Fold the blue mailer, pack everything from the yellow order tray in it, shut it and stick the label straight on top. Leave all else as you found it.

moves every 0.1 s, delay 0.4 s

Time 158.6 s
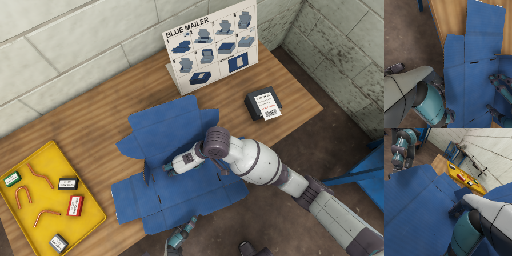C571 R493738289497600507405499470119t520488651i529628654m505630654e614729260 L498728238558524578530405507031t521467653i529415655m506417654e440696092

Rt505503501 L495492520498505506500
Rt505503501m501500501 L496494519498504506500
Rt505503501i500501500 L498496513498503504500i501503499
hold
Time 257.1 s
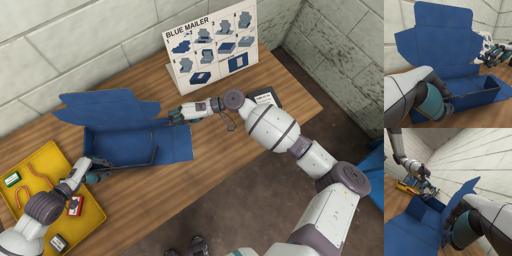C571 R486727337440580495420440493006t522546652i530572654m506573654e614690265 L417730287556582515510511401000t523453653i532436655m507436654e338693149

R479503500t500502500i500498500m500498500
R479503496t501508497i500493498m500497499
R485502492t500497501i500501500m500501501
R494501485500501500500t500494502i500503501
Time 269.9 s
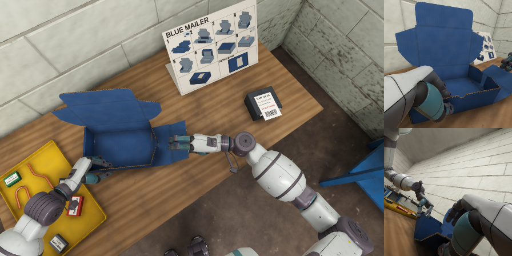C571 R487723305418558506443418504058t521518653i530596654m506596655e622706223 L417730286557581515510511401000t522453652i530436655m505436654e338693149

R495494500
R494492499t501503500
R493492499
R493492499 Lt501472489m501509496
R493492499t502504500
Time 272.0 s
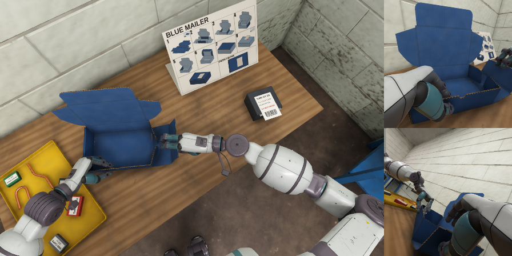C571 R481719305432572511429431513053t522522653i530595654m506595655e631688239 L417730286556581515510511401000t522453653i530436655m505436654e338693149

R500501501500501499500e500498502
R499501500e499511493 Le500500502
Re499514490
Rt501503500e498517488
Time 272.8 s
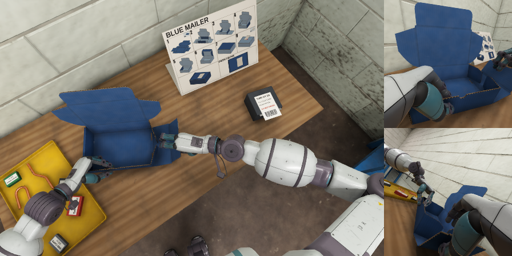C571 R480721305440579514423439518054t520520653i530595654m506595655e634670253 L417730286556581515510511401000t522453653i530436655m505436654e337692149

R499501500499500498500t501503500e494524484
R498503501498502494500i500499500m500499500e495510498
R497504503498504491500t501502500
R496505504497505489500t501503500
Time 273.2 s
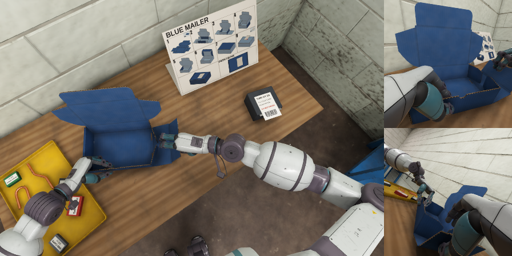C571 R480721305440579514423439518054t521521653i530595654m506595655e633682245 L417730286556581515510511401000t522453653i530436655m505436654e337692149

R495506504496506487500t501506499i500497499m500498499
R495506505496506486500t501511498i500495499m500497499
R495506506496506486500t501514498i500493499m500496499
R495507505495505486500t501510499i500496500m500498500
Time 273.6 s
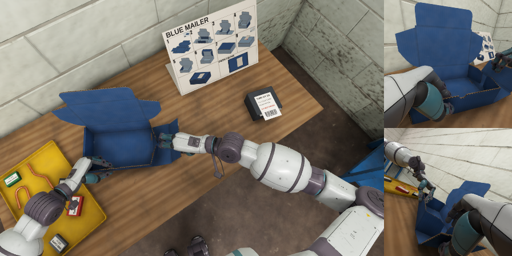C571 R480722306449585514418447522052t521521653i530594654m506594655e631684245 L417730286556581515510511401000t522453653i530436655m505436654e337692149

R495508504495504486500t501502500i500501500m500501500
R495508504495503485500t500492501i500508501m500506501
R496509503494502485500t500495501i500504501m500501501
R496507501496500489500t500492501i500505501m500503501
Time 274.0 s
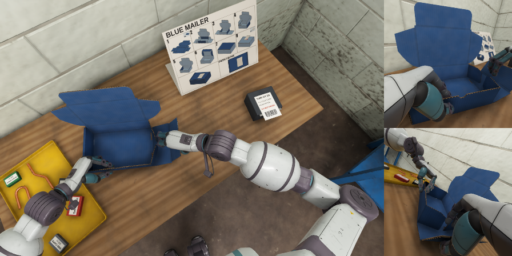C571 R479726308470595511411469534039t521529652i530587653m506590654e621696249 L417730286556581515510511401000t522453653i530436655m505436654e337692149

R496504500498498495500i500501500m500499500
R496502499499498498500t501494500i500504500m500504500
R495501499499498498500t501498500i500501500m500501500
R494501499t501497500i500503500m500504500
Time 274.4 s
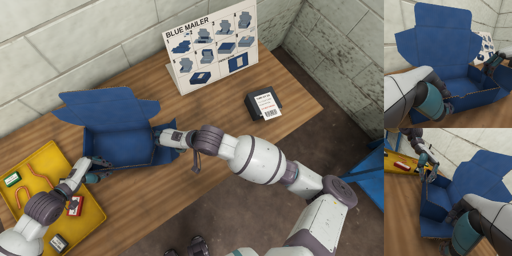C571 R478729309489599505408488538050t521522653i530593655m506593655e612700257 L417730286556581515510511401000t522453653i530436655m505436654e338692149

R493501499500498499500i500501500m500501500
R492500499500497500500t500496500i500505500m500505500
R492500499t500493500i500507500m500507500
R494501499t500491500i500509500m500509500
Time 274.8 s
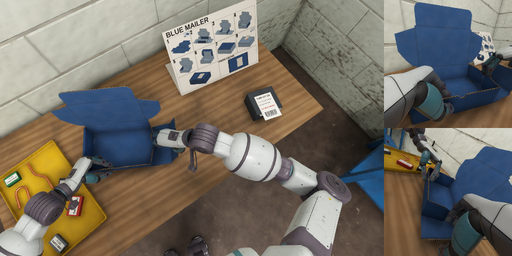C571 R476729308491600503407491536058t521517653i530596655m506595655e610701259 L417730286556581515510511401000t522453653i530436655m505436654e338692149

Rt500492500
hold
Rt501498500
Ri500502500m500502500
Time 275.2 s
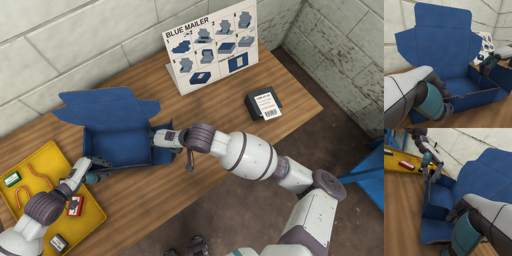C571 R473729308491600503406491534073t521509653i530603655m506603655e607702261 L417730286556581515510511401000t522453653i530436655m505436654e338692149

R500500500500500497500t502501500
R500498501501500493500i500503500m500503500
R500496501501500491500
R500495500501500491500i500502500m500502500
R498494500501500491500i500502500m500502500
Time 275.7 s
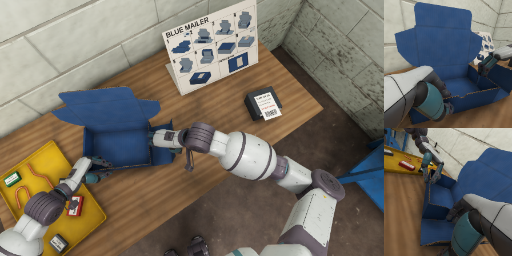C571 R473729308491600503406491534081t521504653i530606655m506606655e607702261 L417730286556581515510511401000t522453653i530436655m505436654e337692149

R495493500501500491500
R493493500501500490500t500499500i500502500m500503500
R492493500501500490500t500500499i500501500m500501500
R491494500501500491500t500499500i500502500m500502500
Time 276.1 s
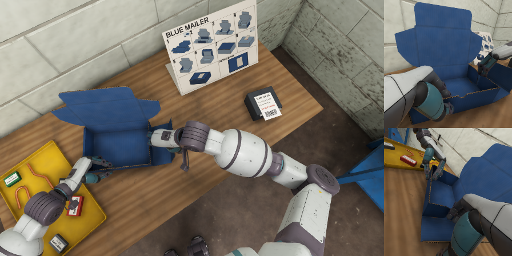C571 R474728308502600504406500533083t522505653i530608655m506609655e603702266 L417730286556581515510511401000t522453653i530436655m505436654e338692149

R490494500501500492500i500501500m500501500
R489494499500500493500t500499501i500502500m500502500
R488494499500500493500
R491496500501500494500
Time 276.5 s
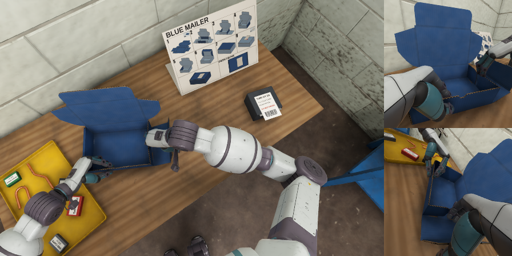C571 R472725308517598506407514534086t522504653i530610655m506611655e591703275 L417730286556581515510511401000t522453653i530436655m505436654e337692149

Rt500501500
hold
hold
R495498501496500503500t499501500 Lt500472488m501510495
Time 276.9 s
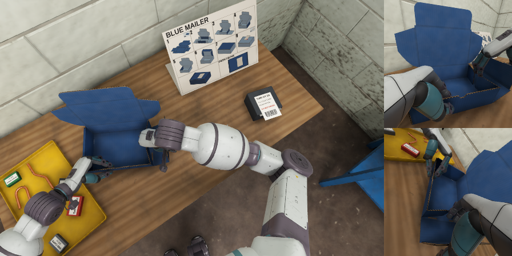C571 R468722307526596506409523534089t522502653i530612655m506612655e582704281 L417730286556581515510511401000t522453653i530436655m505436654e338692149

R491495501493499507500
R490494501493499508500t499502500
R491494501493500508500t500501500i500499500m500499500
R491493500496499508500t501505500i500498500
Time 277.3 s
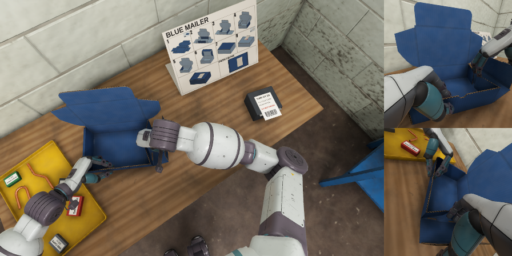C571 R468722307528596507409524534089t522503653i530612655m506612655e581704281 L417730286556581515510511401000t522453653i530436655m505436654e338692149

R491491498499498508500t501512501i500493501m500496500
R492489496501497508500t501523500i500486500m500493499
R492489496502497508500t502524499i500486500m500492499
R490492497502497507500t501522498i500488499m500494499
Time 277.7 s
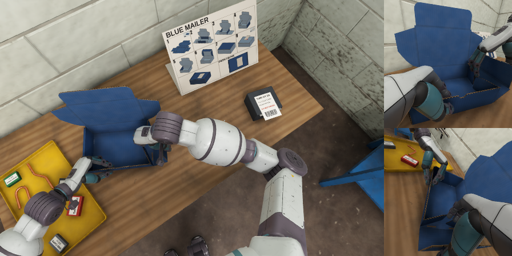C571 R464719307517599497406517531088t521503653i530612655m506612655e581705280 L417730286556581515510511401000t522453653i530436655m505436654e338692149

R487494497501496506500t499493500i500504500m500497501
R486495497501496504500t498485500m500499501
R487496497501496503500t499486500i500503500m500496501
R486498496500495503500t500493500i500499500m500498500
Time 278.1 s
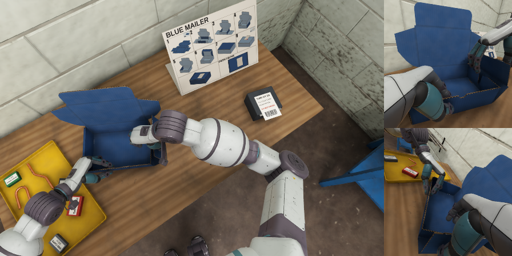C571 R459714305504600499404504527057t522523653i530598655m506604654e582707278 L417730286556581515510511401000t521453653i530436655m505436654e338692149

R486499495500495502500t501499500i500499500
R485501496500495501500t501502500i500498500m500498500
R485502497500495501500t502510500i500496500
R485504497500495501500t502516499i500492499m500496499
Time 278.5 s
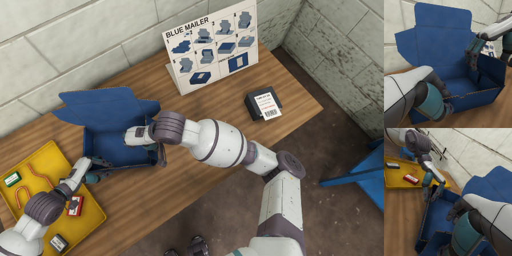C571 R454712304498600501402498522069t520512653i530602655m506602655e580708279 L417730286556581515510511401000t522453653i530436655m505436654e338692149

R486506497500494500500t501509500i500497499m500499499
R487508497500494500500t501506500i500497500m500497500
R489509497500494500500t500505500i500498500m500497500
R493506498
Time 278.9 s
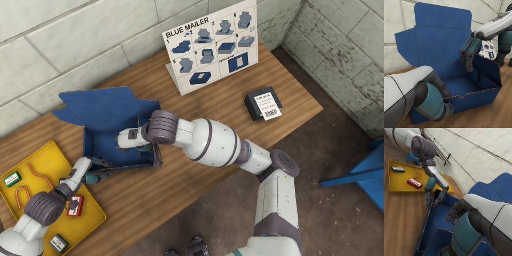C571 R448712302496600500401496514067t520512653i530598655m506599655e575709280 L417730286556581515510511401000t521453653i530436655m505436654e338692149

Rt501507500i500497500m500497500
Rt501509499i500497500m500497500
Rt501510499i500497500m500497500
R499502501t501503500i500503500m500501500
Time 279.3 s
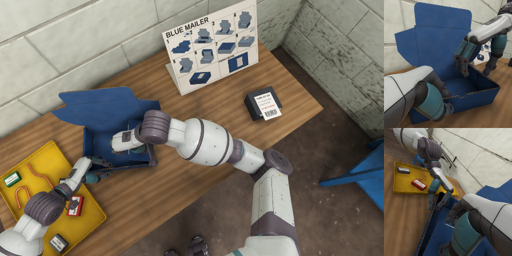C571 R442715301497600500400497505056t521518653i530593654m506596654e570710281 L417730286556581515510511401000t521453653i530436655m505436654e338692149

hold
hold
R501504500500498503500t501503500i501500500m500499500
R502506500500497505500t501505500i500497500m500499500
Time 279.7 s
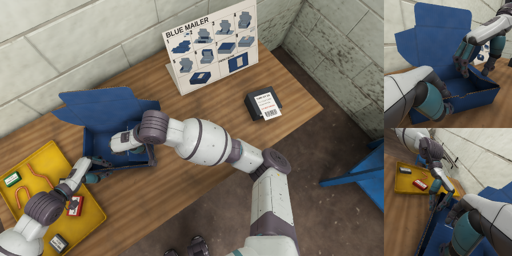C571 R442715301497600500400497504049t521521653i529590654m506592654e569710282 L417730286556581515510511401000t521453653i530436655m505436654e338692149

R502507500500497505500t501513498i500492499m500496499
R502507500500497504500t501518497i500489498m500495499
R503506500499497503500t502526495i500485497m500492499
R504504500t502522495i500487497m500492499
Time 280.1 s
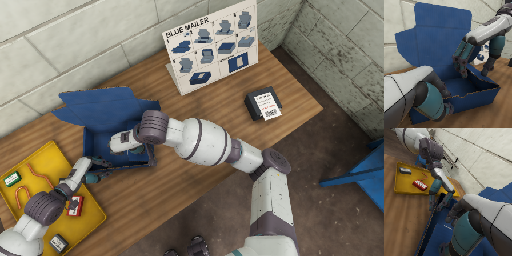C571 R442715300495600500400495502052t521521653i530593654m506594654e570710281 L417730286557581515510511401000t522453653i530436655m505436654e338692149

R504502500500499500500t502517496i500489498m500491499
R505502501500499499500t501512497i500490498m500491499
R505502501500498499500t500508498i500492499m500492499
R505502501500498498500m500494499
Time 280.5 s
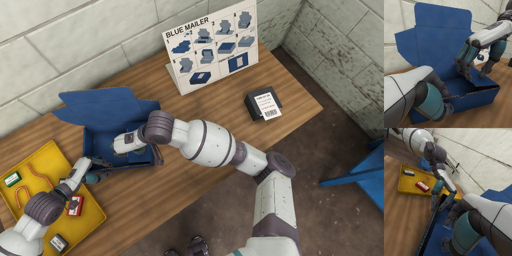C571 R442717300490600500401490498027t522537651i530582653m506588653e574711279 L417730286556581515510511401000t521453653i530436655m505436654e338692149

R503502500500499495500t499497501i500500501m500498500
R500501500500499491500t499495502i500502501m500500501
R499501499501499489500t499492503i500504502m500501501
R499501500501499489500t499488504i500508502m500503501
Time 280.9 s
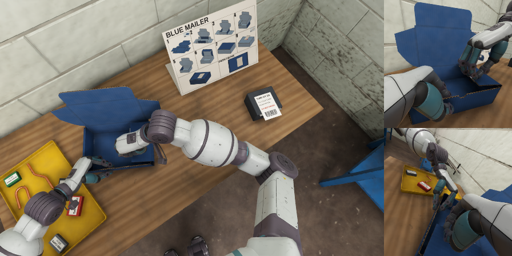C571 R444718300491600500401491496000t524554647i530570650m506578652e575710278 L417730286556581515510511401000t521453653i530436655m505436654e338692149

R499501500501499489500t499486504i500510503m500503501
R499501500500500490500i500509503
R501501500500500493500t500491502i500512503m500503501
R503501500500499496500t500497501i500510502m500499500
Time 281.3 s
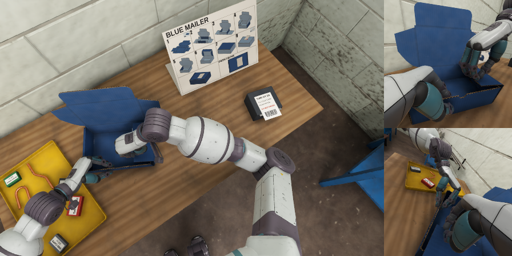C571 R446718300504600500400504494006t522548650i530571652m506578653e570707284 L417730286556581515510511401000t522453653i530436655m505436654e338692149

R505501501500499498500t500495500i500513501m500501499
R505502501500499498500t500499500i500509501m501497498
R505502501t500496500i500511501m501499498
R505502501500500498500t500498500m501496498
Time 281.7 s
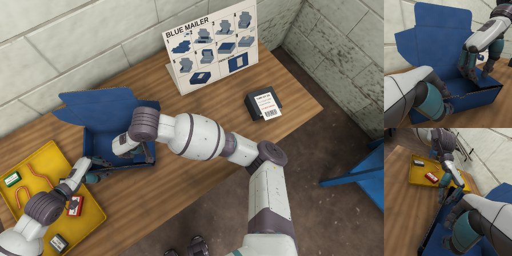C571 R446718300515599501401515493024t521536653i530577654m505584655e565705288 L417730286557581515510511401000t522453653i530436655m505436654e338692149

R505503502500500500500t500495500i500512501m501498498
R505504502500499503500t500497500i500509501m500494498
R506504502500499504500t500495500i500512500m500497497
R507504502500500504500t500497500m500494497
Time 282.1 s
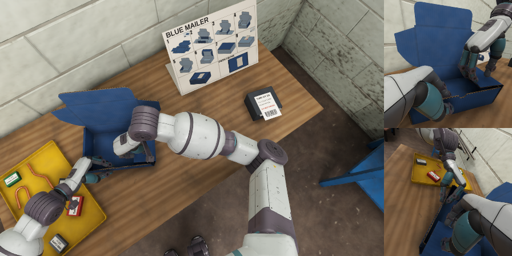C571 R448718300517598501402517492036t521532653i530586654m506591656e566704289 L417730286557581515510511401000t522453653i530436655m505436654e338692149

R506505502500500504500t500495500i500512500m500496497
R506505502500500505500t500492500i500506500m500500498
R506507501499500507500t500490500m500504499
R505509501499500509500t500496500i500495500m500500499
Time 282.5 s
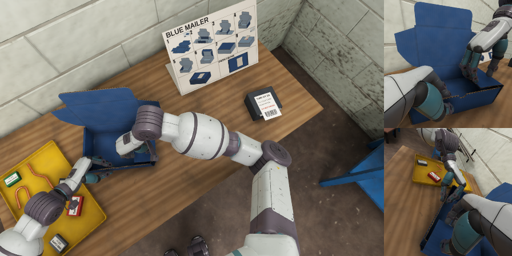C571 R450718300514599501401514490044t521528653i530590654m506595656e569704287 L417730286557581515510511401000t521453653i530436655m505436654e338692149

R504510501499500511500t500496500i500498500m500503500
R504514501498500512500t501491500i500502500m500507501
R504519501498500512500t501488500i500506500m500510501
R503522502498500513500t501493501i500501500m500503502
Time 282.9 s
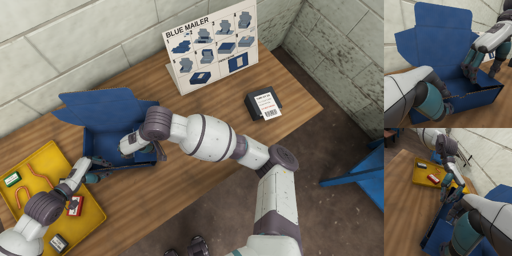C571 R451719300503600501401503489058t521520653i530602655m506596652e577706282 L417730286557581515510511401000t521453653i530436655m505436654e338692149

R501521501498500515500t502502501i500502500m500502501
R498520500498500516500t501507501i500499500m500499501
R495521500498500511500t501514501i500501500
R492521500499500505500t501516501i500498500m500498500
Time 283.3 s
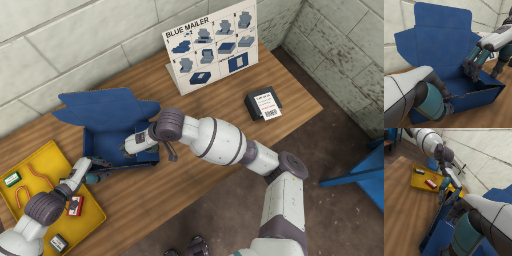C571 R452720300492600499401492489076t520506652i530602655m506603653e583707277 L417730286556581515510512401000t521453653i530436655m505436654e338692149

R490520499499500502500t501517501
R490521498499499502500t501517501i500497500m500496500
R491521498498499503500
R491518499498499503500t503509502i500498500m500499500 L503506502t504472488
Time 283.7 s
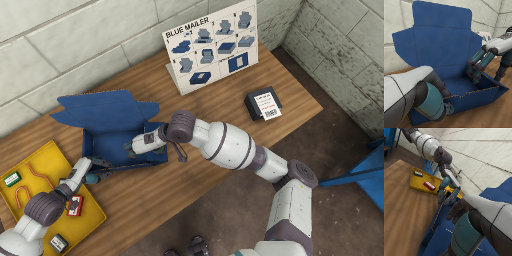C571 R455723301482598499402482490091t520492652i530603655m506604655e589709271 L417730286556581515510511401000t521453653i530436655m505436654e338692149

Rt503520503i500492499m500497499
Rt503533503i500485499m500494499
R493509499499500507500t503545502i500482497m500491498
hold
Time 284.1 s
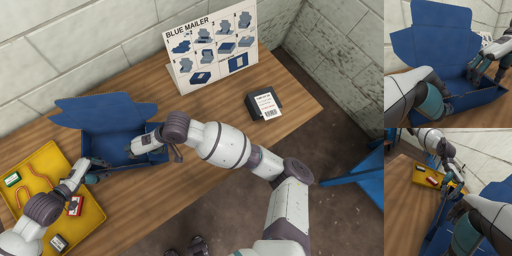C571 R455727301491600500401491490089t519491652i530600655m506600654e586708274 L416730286556581515511511401000t521453653i530436655m505437654e337692149

Rt503546501i500493498m500495499
Rt504545501
Rt504544500i500499500
R491510498t504544500
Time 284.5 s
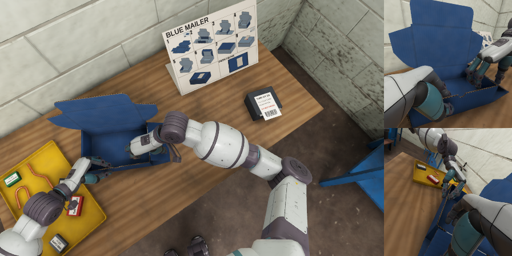C571 R454728301492600500401492490083t519487651i530587653m506595653e586709273 L416730286556581515510511401000t521453653i530436655m505437654e337692149

hold
hold
hold
hold
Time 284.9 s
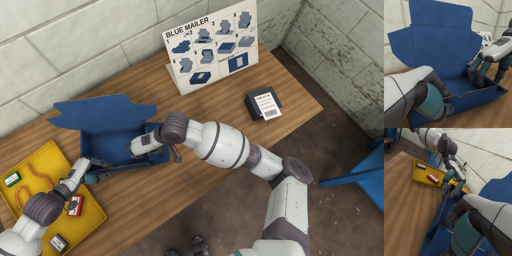C571 R455728301493600500401493490072t518493652i530580651m506590652e586708274 L416730286556582515510511401000t521454653i530436655m505437654e337691149

hold
hold
hold
hold
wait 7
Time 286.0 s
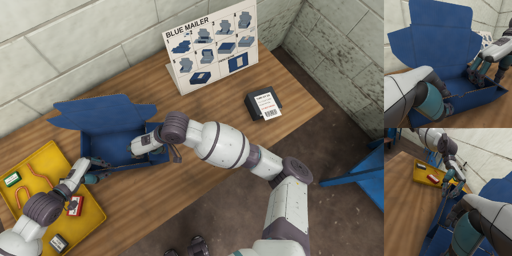C571 R455728301493600500401493490071t518493652i530580652m506590652e586708274 L416730286556582515510511401000t521454653i530436655m505437654e337691149

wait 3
R493507498498500508500t504542500
R495503498498501508500t504537501i500505502m500503501
R497500499498502508500t504523502i500518503m500512502
R499497499498502507500t504515501i500523503m500515502
R501496500499502506500t505508500i500524501m500516501
R503495500499502506500t505510500i500512500m500508500
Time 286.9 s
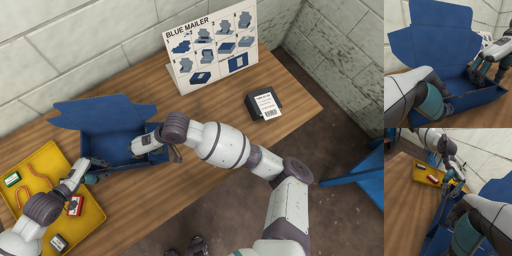C571 R455727301492600500401492491069t517495652i530580652m506590652e586708273 L416730286556582515510511401000t521454653i530436655m505437654e337691149

R505492501499501506500t504504500i500508500m500506500
R505488501499501507500t503504500i500502500m500501500
R505488501499501507500t502498501i500504500m500504500
R505489500500500507500t501500501i500500499m500501500
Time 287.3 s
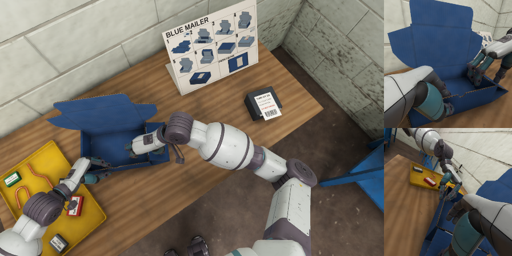C571 R456725301486599499401486494081t520506653i530607655m506607654e590708271 L416730286556581515510511401000t522453653i530436655m505437654e337692149

R506489501500500508500t501496501i500503500m500504500e511501489
R507490502499500508500t501498500i500501500m500501500
R508490501499500508500t500494500i500505500m500504500
R508490501499500508500t499496500i500502500m500502500
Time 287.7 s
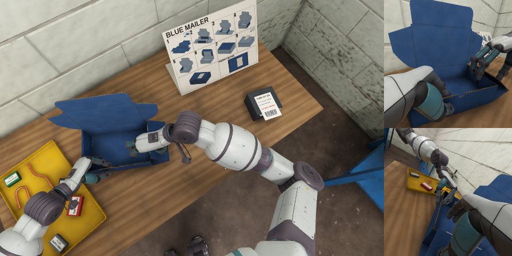C571 R458720301478598499403478495083t522507653i530610655m506610654e594707269 L417730286556581515510511401000t522453653i530436655m505437654e337692149

R508493500499500509500t499494500i500505500m500505500
R509496501499500509500t499498500i500502500m500502500
R510497501499500508500t499496500i500504500m500505500
R509497502500500507500t499494500i500507500m500507500
